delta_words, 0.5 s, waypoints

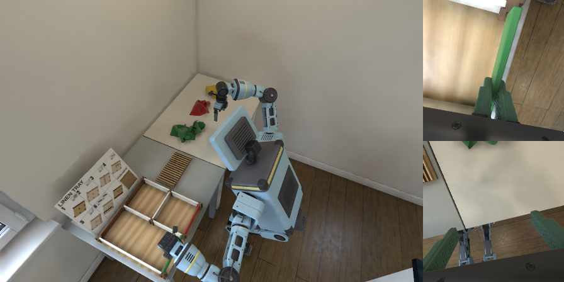R 97 1071 1134, 0 100 0, 45 0 89, 110. L -152 1306 318, 1 100 3, 91 0 -42, 7. Base. Camera 2191, 3 77 64, 100 -4 0

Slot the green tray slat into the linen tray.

L down 3 tipaway 0 close 7 B500500500
